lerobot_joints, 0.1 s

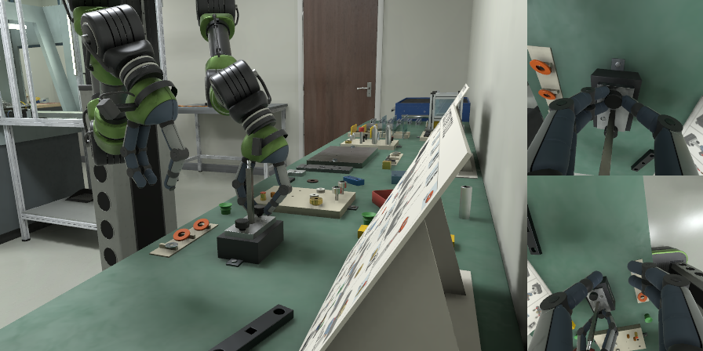R joints 33 16 117 21 -97 156, 504 -451 162, 0 0 -100, -100 -1 0, 35, tips 0 -26 145, 12 26 147, -12 26 147. L joints -48 44 55 -28 -75 -119, 567 -260 72, -5 -11 -99, 98 16 -7, 15, tips 0 16 144, 12 -16 146, -12 -16 145. Torso joints 648. Base. Camera 1011 -900 313, -55 81 -23, 83 56 -3
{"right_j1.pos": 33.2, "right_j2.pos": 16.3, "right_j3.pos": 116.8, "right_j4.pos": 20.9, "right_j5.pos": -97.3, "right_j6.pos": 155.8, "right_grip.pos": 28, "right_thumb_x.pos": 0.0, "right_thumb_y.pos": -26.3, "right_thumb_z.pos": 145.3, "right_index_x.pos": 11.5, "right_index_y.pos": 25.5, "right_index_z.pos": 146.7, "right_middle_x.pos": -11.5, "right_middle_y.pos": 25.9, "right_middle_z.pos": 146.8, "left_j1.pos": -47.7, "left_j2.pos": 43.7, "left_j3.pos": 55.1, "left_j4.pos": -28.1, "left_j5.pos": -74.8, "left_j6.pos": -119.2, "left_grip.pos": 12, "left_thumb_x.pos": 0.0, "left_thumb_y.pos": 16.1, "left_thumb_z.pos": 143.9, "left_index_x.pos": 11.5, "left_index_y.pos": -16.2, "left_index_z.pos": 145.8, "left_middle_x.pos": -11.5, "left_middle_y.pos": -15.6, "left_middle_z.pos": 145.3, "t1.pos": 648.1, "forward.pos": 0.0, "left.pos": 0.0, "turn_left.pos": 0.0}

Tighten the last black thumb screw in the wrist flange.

{"right_j1.pos": 33.2, "right_j2.pos": 16.2, "right_j3.pos": 116.8, "right_j4.pos": 21.0, "right_j5.pos": -97.3, "right_j6.pos": 155.8, "right_grip.pos": 28, "right_thumb_x.pos": 0.0, "right_thumb_y.pos": -26.2, "right_thumb_z.pos": 145.3, "right_index_x.pos": 11.5, "right_index_y.pos": 25.3, "right_index_z.pos": 146.7, "right_middle_x.pos": -11.5, "right_middle_y.pos": 26.3, "right_middle_z.pos": 147.1, "left_j1.pos": -44.2, "left_j2.pos": 40.9, "left_j3.pos": 60.1, "left_j4.pos": -5.6, "left_j5.pos": -63.6, "left_j6.pos": -161.5, "left_grip.pos": 0, "left_thumb_x.pos": 0.0, "left_thumb_y.pos": 6.1, "left_thumb_z.pos": 140.9, "left_index_x.pos": 11.5, "left_index_y.pos": -7.2, "left_index_z.pos": 143.8, "left_middle_x.pos": -11.5, "left_middle_y.pos": -8.6, "left_middle_z.pos": 143.3, "t1.pos": 648.2, "forward.pos": 0.0, "left.pos": 0.0, "turn_left.pos": 0.0}
